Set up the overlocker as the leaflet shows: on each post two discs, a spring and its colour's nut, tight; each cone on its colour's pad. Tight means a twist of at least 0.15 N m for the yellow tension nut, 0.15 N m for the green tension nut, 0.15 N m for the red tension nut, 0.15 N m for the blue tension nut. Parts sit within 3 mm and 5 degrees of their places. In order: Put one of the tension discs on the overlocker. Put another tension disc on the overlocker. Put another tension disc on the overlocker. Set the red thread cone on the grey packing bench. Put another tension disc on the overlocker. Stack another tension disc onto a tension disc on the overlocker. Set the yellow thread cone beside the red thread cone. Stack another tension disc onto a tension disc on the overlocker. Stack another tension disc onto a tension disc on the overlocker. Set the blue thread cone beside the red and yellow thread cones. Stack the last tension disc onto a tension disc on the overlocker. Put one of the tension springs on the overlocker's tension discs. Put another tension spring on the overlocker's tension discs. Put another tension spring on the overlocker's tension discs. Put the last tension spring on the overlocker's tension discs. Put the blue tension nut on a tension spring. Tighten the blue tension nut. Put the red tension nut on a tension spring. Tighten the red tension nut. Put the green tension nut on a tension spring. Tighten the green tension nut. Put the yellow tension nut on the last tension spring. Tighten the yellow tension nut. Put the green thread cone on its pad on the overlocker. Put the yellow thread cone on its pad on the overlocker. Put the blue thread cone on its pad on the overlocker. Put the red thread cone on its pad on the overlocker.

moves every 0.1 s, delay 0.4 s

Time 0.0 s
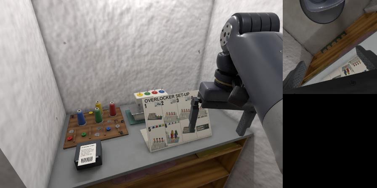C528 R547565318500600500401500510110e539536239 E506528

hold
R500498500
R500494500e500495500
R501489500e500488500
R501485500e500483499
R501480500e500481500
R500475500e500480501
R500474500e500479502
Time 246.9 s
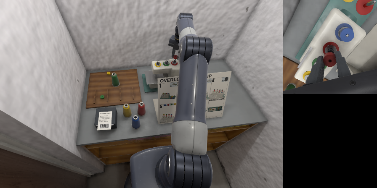C554 R553648428500600500586500449026e543574345 E493554

R500500499
hold
hold
R499500499
hold
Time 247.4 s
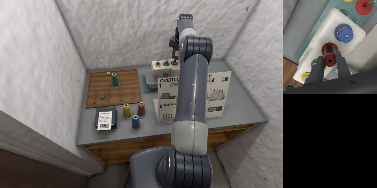C554 R553649428500600500586500449026e543574345 E493554

hold
R500500499
R501500498
R501501498
R501502499
R500504500
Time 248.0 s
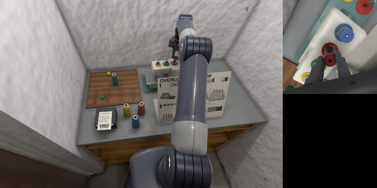C554 R553649428500600500586500449026e543574345 E493554

R500505500
R500505499
R500504499
R500504499
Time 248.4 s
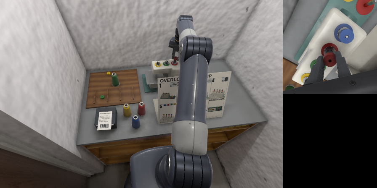C554 R553650428500600500586500449026e543574345 E493554

hold
hold
R500499499
hold
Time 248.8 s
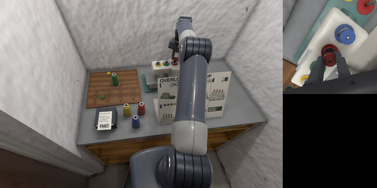C554 R553652428500600500586500449026e543575346 E493554

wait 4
R499499499501522500500
R499499499501544500500
R499499499500551500500
R499499499500552500500
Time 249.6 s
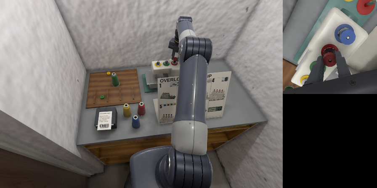C554 R553652428500600500586500449026e543575346 E493554

R499499499501552500500
R499499499500553500500
R499499500500552500500
R499499500501551500500
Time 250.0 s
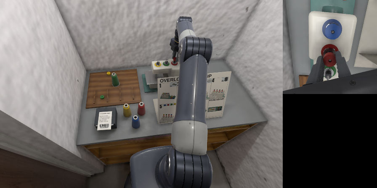C554 R553652428501600500540499408026e543575346 E493554

R499499500501552500500
R499499500500552500500
R499499500500553500500
R499499500501552500500
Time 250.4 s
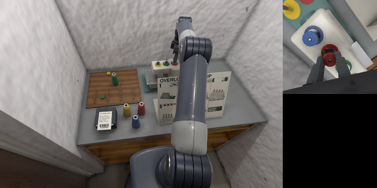C554 R553652427500600499462500407026e543575346 E493554

R499499501501552500500
R500499501501552500500
R500499501501552499500
R500499501500552499500
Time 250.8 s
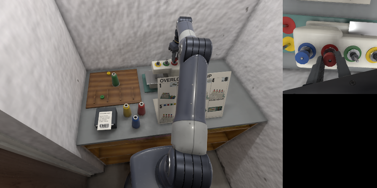C554 R553652427500600499407500463026e543575346 E493554

R500499501500552500500
R500499501501553500500
R500499501501552499500
R500499501500552499500
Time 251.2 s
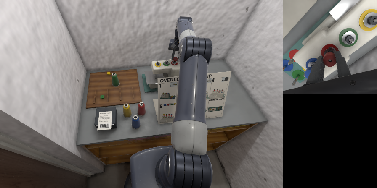C554 R553652427500600499408500539026e543575346 E493554

R501499500500552500500
R501499500501552500500
R500500500501552500500
R500500500500551500500
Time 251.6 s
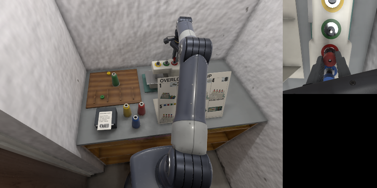C554 R553652428500600499464501593025e543575346 E493554

R500499500500552500500
R500499500501553499500
R500500500501552499500
R500500499500549500500
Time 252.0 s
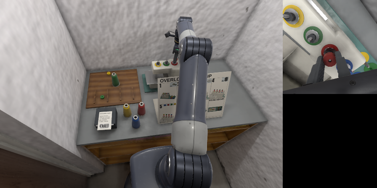C554 R553652428499600500541501591025e543575346 E493554

R500500499500530500500
R500500499500511500500
hold
hold
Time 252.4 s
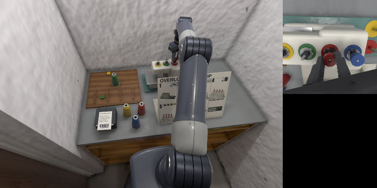C554 R553652428500600500594500535025e543575346 E493554

R500500499500493500515
R500500499500484500511
R500499499500469500500
R500498499500455500500
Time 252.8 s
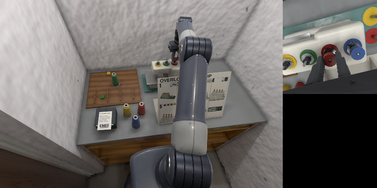C554 R553652428500600500599500517025e543575346 E493554

R500498499501450500500
R500499499501450500500
R500499499500449500500
R500500499500449500500
